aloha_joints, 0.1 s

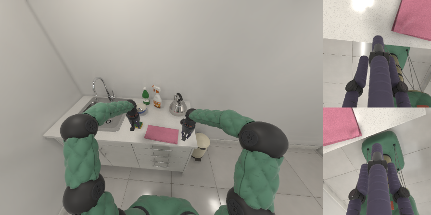R joints -10 24 8 102 -28 47 18, 530 -136 158, 9 0 -100, 19 -98 1, 30. L joints 3 25 12 88 -26 52 46, 582 249 158, 9 0 -100, 57 -82 5, 30. Torso joints 288. Camera 59 7 856, 74 6 -67, 8 -100 0
[0.045, 0.430, 0.213, 1.534, -0.446, 0.900, 0.811, 0.29, -0.168, 0.420, 0.145, 1.785, -0.495, 0.819, 0.309, 0.29, 0.288]

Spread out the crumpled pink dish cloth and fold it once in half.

done
